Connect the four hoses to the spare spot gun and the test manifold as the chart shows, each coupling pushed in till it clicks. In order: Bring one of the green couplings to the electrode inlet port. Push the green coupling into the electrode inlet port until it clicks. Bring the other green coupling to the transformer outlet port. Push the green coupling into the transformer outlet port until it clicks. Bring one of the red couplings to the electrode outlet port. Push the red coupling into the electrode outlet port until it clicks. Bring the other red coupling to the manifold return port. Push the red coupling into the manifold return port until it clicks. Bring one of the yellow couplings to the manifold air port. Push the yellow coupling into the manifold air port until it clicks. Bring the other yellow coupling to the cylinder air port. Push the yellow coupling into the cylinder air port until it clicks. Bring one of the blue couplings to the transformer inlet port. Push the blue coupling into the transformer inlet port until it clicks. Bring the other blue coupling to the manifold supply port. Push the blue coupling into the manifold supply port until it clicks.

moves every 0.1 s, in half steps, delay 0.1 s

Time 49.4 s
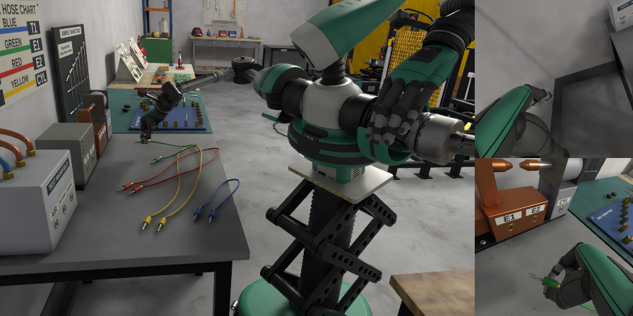C522 R415612565482595473441512580004t515531624i516557626m506545563r490543556l478542551e507549609 L565538387500600500581500558096t515512623i521394624m504394625r487393622l472396602e642551392

R466498498498528494500
R465498496496526496500
R465498496497526497500
R465500496497526497500
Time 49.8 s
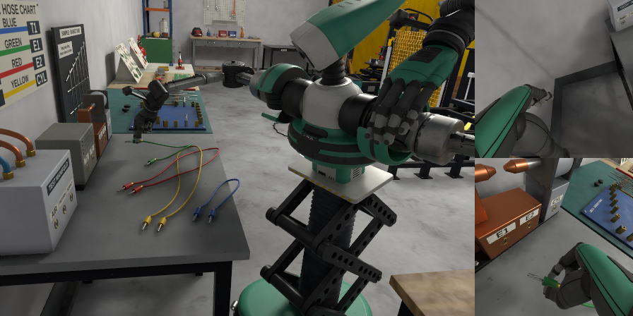C522 R407612564480595474459516590004t515531624i516557626m506545563r490543556l478542551e498553605 L565538387500600500581500558096t515512623i521394624m504394625r487393622l472396602e642551392

R462500496496526496500t503511497
R459502493496526496500
R455506492497524497500
R454508490499520499500t503512496i501489496
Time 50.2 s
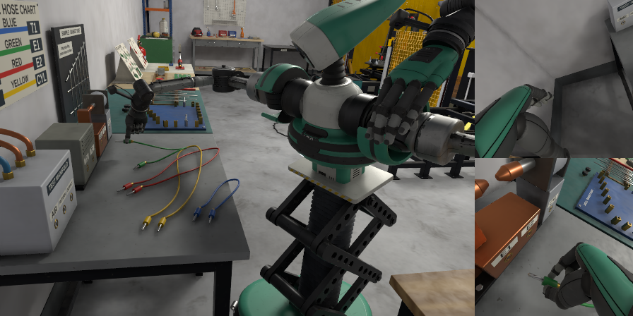C522 R400612563479595475475519595004t516531625i517557626m506545563r490543556l478542551e488557598 L565538387500600500581500558096t515512623i521394624m504394625r487393622l472396602e642551392

R461506492499516499500t503511497i501490497
R472504495499512499500t503513496i502488496
R486502499t502511497i502490497
hold
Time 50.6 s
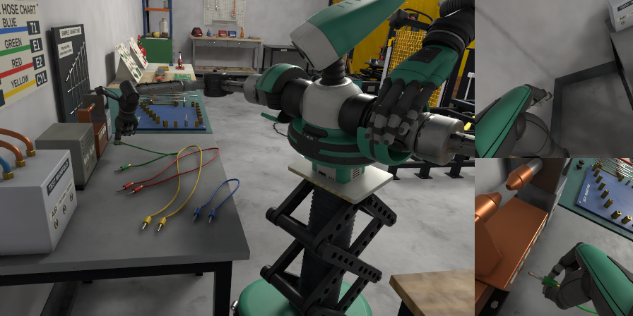C522 R391614562478595477488521597004t517532624i516557626m506545563r490543556l478542551e481560590 L565538387500600500581500558096t515512623i521394624m504394625r487393622l472396602e642551392

hold
Ri501489496
R500498500t501513497i501487496
R497500500500500497500t502517495i502484494
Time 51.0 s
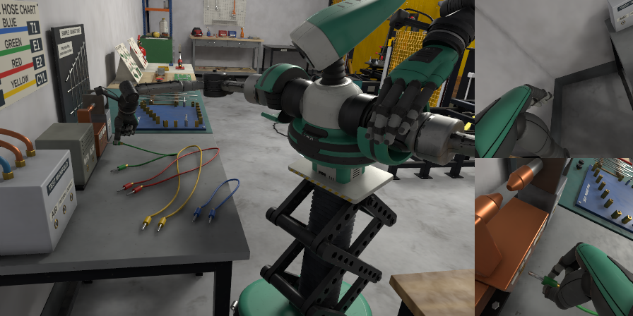C522 R391614562477595477488521597004t517531624i516557626m506545563r490543556l478542551e480561589 L565538387500600500581500558096t515512623i521394624m504394625r487393622l472396602e642551392

R493500501500498494500i503483494
R490500501i503483493
R490500501502498496500
R493500501500498494500
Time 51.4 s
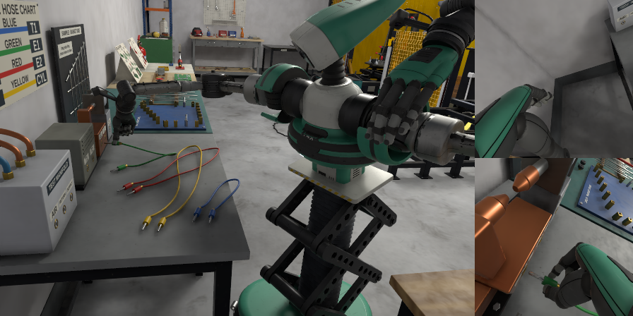C522 R389614562480595477488521597004t516532625i516556626m506545563r490543556l478542551e479561587 L565538387500600500581500558096t515512623i521394624m504394625r487393622l472396602e642551392

R493500501500498494500
hold
hold
hold
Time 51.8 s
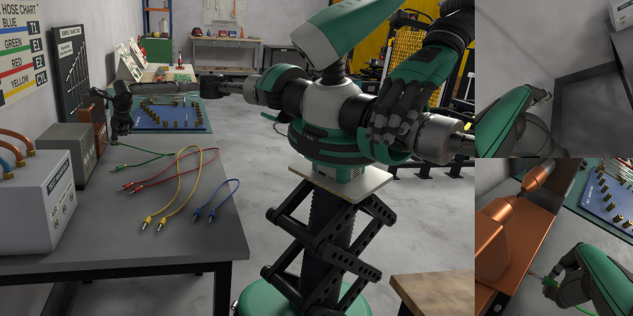C522 R388615562484596477487521597004t516532625i516556626m506545563r490543556l478542551e477562585 L565538387500600500581500558096t515512623i521394624m504394625r487393622l472396602e642551392

hold
R500500500500498500500
hold
R497498500500496500500
R497498500500496500500
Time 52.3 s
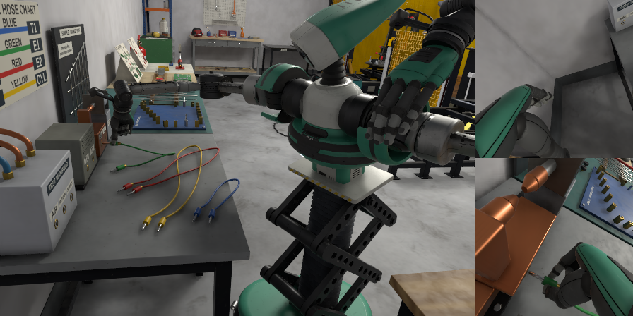C522 R388615562484596477486521597004t516532625i516556626m506545563r490543556l478542551e477562585 L565538387500600500581500558096t515512623i521394624m504394625r487393622l472396602e642551392

R499500499500496500500
R499500499
hold
R497498500
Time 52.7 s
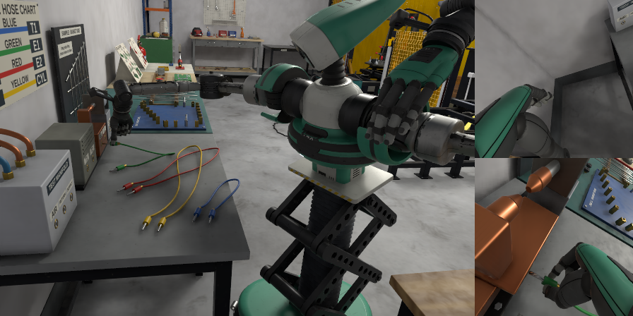C522 R388615562485596477484521596004t517532625i516556626m506545563r490543556l478542551e477562585 L565538387500600500581500558096t515512623i521394624m504394625r487393622l472396602e642551392

R496498498
R496498498t501517494
R496500498
R494500500
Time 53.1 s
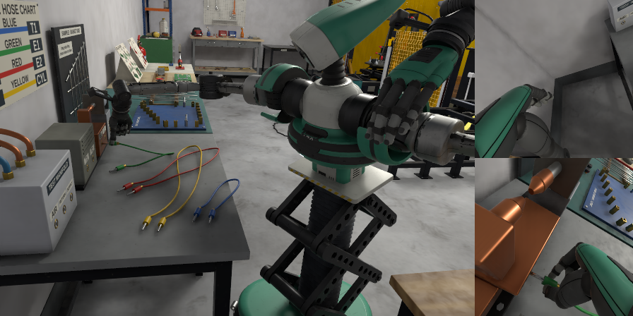C522 R387614562485596477484521596004t516532625i516556626m506545563r490543556l478542551e477562584 L565538387500600500581500558096t515512623i521394624m504394625r487393622l472396602e642551392

R494500500e497492497
R496498498
R497498500
R497498500
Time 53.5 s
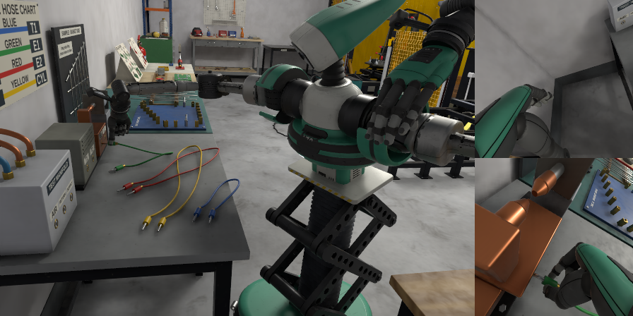C522 R386615562484596476484521596004t516532624i516557626m506545563r490543556l478542551e476561584 L565538387500600500581500558096t515512623i521394624m504394625r487393622l472396602e642552392

R497500500
R497500500
R496500501
R494500500
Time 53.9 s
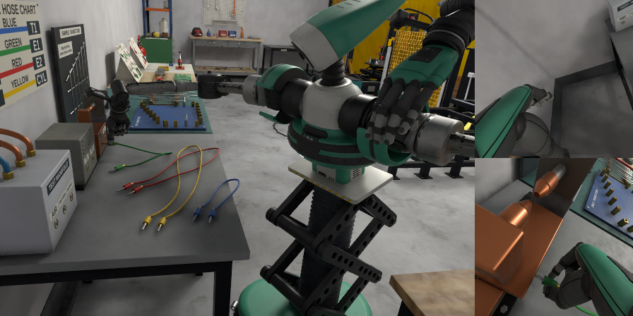C522 R385615562485596477484521596004t516532624i516557626m506545563r490543556l478542551e475561583 L565538387500600500581500558096t515512623i521394624m504394625r487393622l472396602e642552392

hold
R495500497t502519494i503482493
R493500498t502522492i504478491
R492498497t503525491i505475489
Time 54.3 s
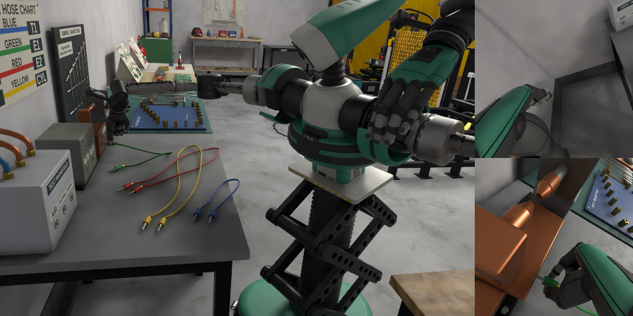C522 R384615562485596477484521596004t515532624i516557626m506545563r490543556l478542551e475561582 L565538387500600500581500558096t515512623i521394624m504394625r487393622l472396602e642552392

R500500500t504530488i506471486
Ri506470485
Rt504529488
hold
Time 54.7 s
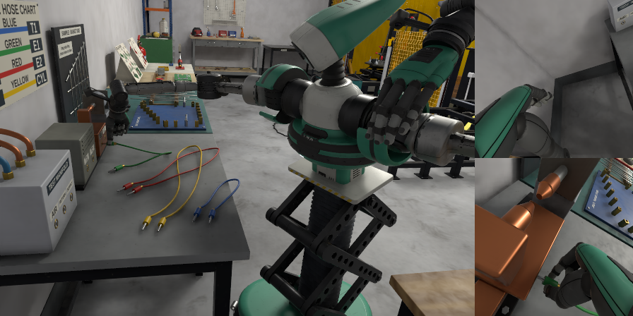C522 R384615562484596477484521596003t515533624i516557626m506545563r490543556l478542551e475561582 L565538387500600500581500558096t515512623i521394624m504394625r487393622l472396602e642552392

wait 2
R499500499t503523492i504477490m500501499r499501499l500501499
R497500497t502516495i503483494
R496500498t502519493i503480492r500500499
R493500498t503523491i504476489l500499500
Rt504526490i506473487
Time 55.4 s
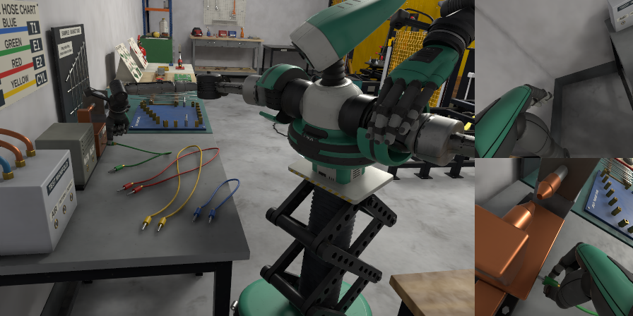C522 R384615561485596477484521596004t515533624i516557626m506545562r490543555l478543550e475561582 L565538387500600500581500558096t515512623i521394624m504394625r487393622l472396602e642552392

R493500498t505529488i506470485
R492500499t505532486i507468483m500500501r500500501
R490500498500498503500t506534484i507467481
R489500496i507467482
